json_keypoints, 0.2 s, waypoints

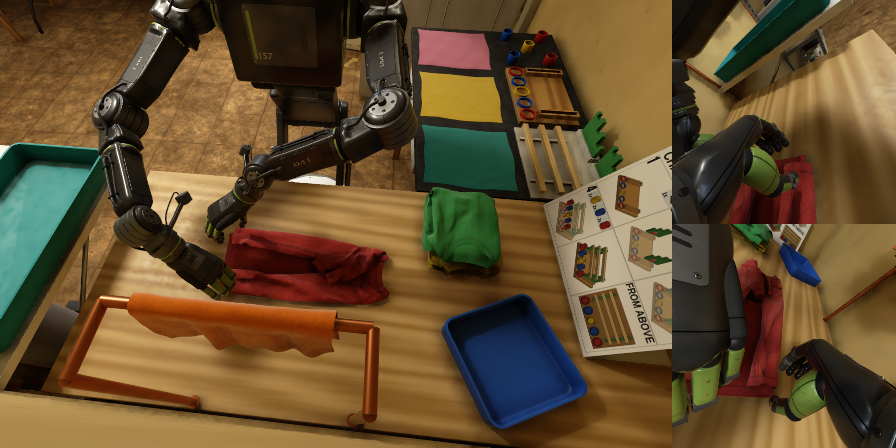R 585 -109 58, 0 0 -100, 31 95 0, 40, tips 15 20 124, 21 74 125, 4 74 125, -13 75 122, -28 77 109. L 443 -118 56, 3 -5 -100, -42 90 -5, 40, tips 15 -19 124, 21 -74 125, 4 -74 125, -12 -75 121, -28 -77 109. Base. Camera 862 196 812, -51 -5 -86, -9 100 0
{"right": {"points": [585.3, -109.8, 178.2, 575.8, -137.8, 58.1, 594.5, -81.2, 58.3], "thumb": [14.7, 19.7, 124.4], "index": [20.9, 74.4, 125.1], "middle": [4.1, 74.4, 125.2], "ring": [-12.7, 74.9, 121.7], "little": [-27.8, 76.6, 109.2]}, "left": {"points": [439.2, -112.9, 176.2, 430.0, -91.3, 54.8, 455.3, -145.5, 58.0], "thumb": [15.1, -19.3, 124.1], "index": [20.7, -74.3, 125.5], "middle": [3.7, -74.2, 125.2], "ring": [-12.2, -75.0, 121.2], "little": [-27.8, -76.7, 109.5]}, "base": [0.0, 0.0, 0.000]}

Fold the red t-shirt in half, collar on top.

{"right": {"points": [585.4, -110.2, 171.9, 575.9, -138.3, 51.8, 594.6, -81.4, 51.9], "thumb": [14.9, 20.3, 124.4], "index": [20.9, 74.1, 125.1], "middle": [4.1, 74.0, 125.1], "ring": [-12.7, 74.7, 121.7], "little": [-27.8, 76.2, 109.1]}, "left": {"points": [439.7, -113.0, 170.7, 430.5, -91.3, 49.3, 455.8, -145.7, 52.5], "thumb": [15.2, -19.1, 124.2], "index": [20.6, -74.3, 125.5], "middle": [3.8, -73.7, 125.1], "ring": [-12.1, -75.1, 121.2], "little": [-27.7, -76.9, 109.5]}}
